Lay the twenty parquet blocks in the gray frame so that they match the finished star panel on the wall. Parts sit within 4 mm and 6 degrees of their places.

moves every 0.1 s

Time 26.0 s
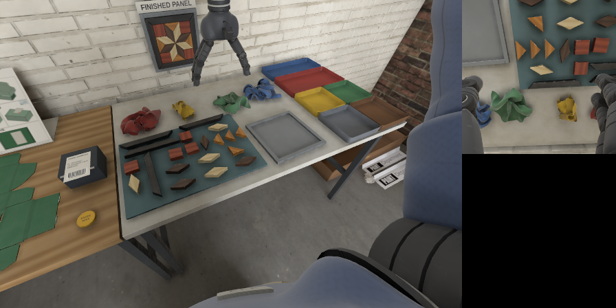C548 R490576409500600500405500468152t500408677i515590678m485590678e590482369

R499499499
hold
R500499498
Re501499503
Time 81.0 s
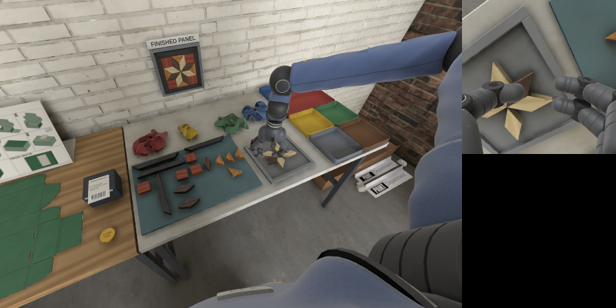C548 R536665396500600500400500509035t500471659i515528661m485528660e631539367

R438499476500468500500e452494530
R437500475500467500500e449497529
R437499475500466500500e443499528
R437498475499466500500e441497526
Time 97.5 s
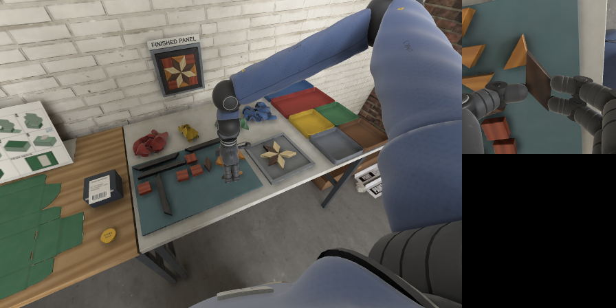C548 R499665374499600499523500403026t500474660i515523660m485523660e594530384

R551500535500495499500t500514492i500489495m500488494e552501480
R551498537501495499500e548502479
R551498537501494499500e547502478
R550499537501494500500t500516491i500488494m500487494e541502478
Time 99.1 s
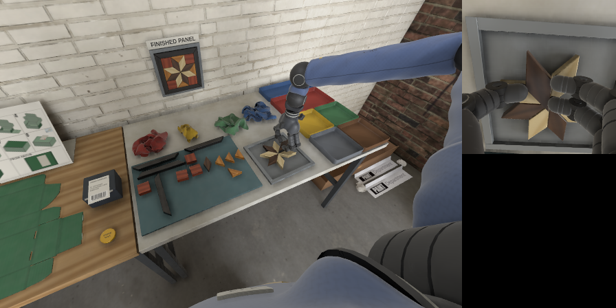C548 R563672421500600500546500411026t500474660i515523660m485523660e639538361

hold
hold
R499504498
R499509498e502512500
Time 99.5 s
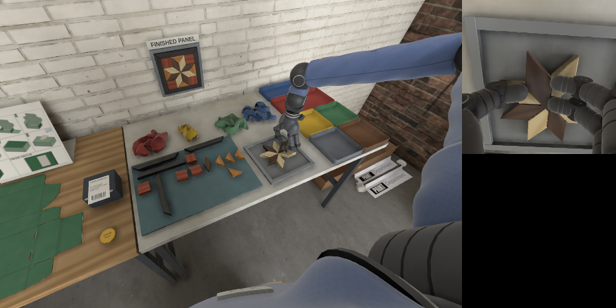C548 R563673421500600500546500411026t500474660i515523660m485523660e639538361

R500510498e502516500
R500508498e502513500
R498504497e501508500
R497502496
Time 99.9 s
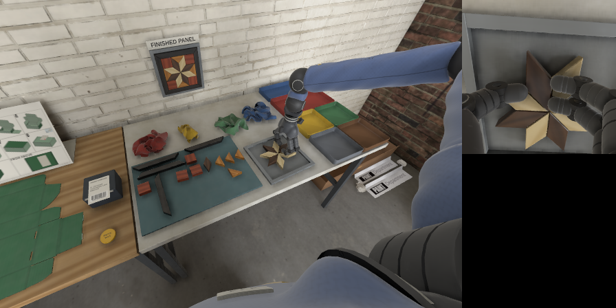C548 R563677420500600500546500411026t500474660i515523660m485523660e640543361

R497500497
R498499497
hold
hold
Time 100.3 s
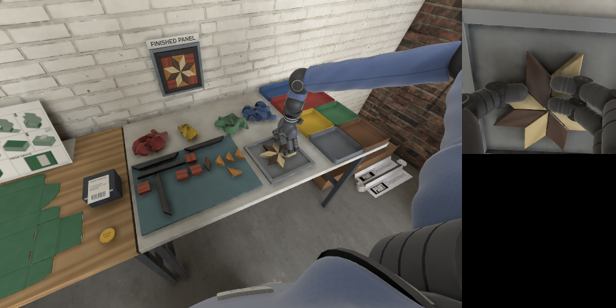C548 R562677420500600500546500411026t500474660i515523660m485523660e640543361

hold
Rt500509495i500493497m500493497
Rt500500501i500499500m500499500
Rt500498500i500502500m500502500
Rt500497500i500503500m500503500
Rt500495500i500505500m500505500
hold
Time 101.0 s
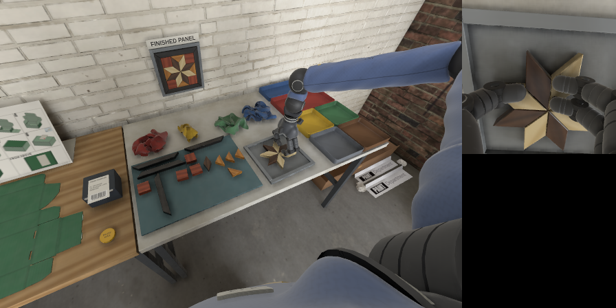C548 R562677420500600500546500411032t500471659i515526660m485526660e640543361

Rt500496500i500502500
hold
hold
hold
R499490499t500500501
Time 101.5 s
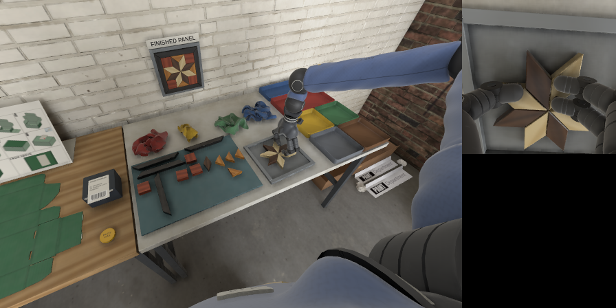C548 R562677420500600500546500411036t500469659i515528660m485528660e640543361

R498480499
R494474497t500501500
R487473495t500498499i500504500m500504500
R470480490t500495499i500507500m500507500
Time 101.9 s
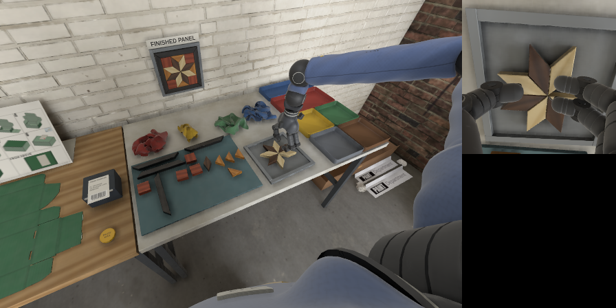C548 R559667419500600500546500411037t500469659i515528660m485528660e640539360

R454489485e476495519
R442496482e467496525
R436499481500501500500e459498528
R436500479e457500527
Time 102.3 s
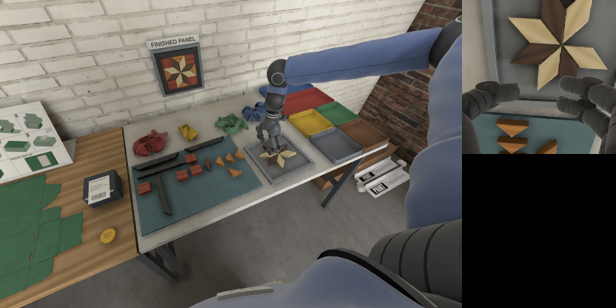C548 R536666412500600500545500411048t500464659i515534660m485534660e626538370

R436498479e455501526
R436498480e453502525
R436497480500501501500e451503523
R438498480e451504520
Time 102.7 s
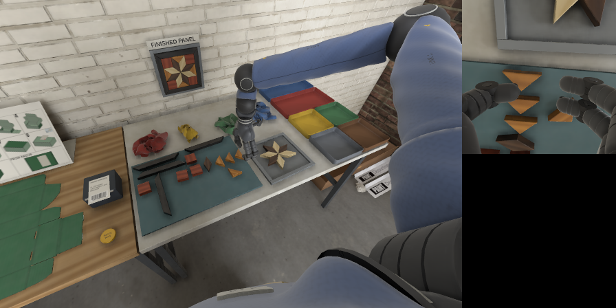C548 R509666403500600500544500410048t500464659i515534660m485535660e605538381

R438499479e447504519
R437500478500501500500e445505518
R436500479e444505515
R438502480e444507512
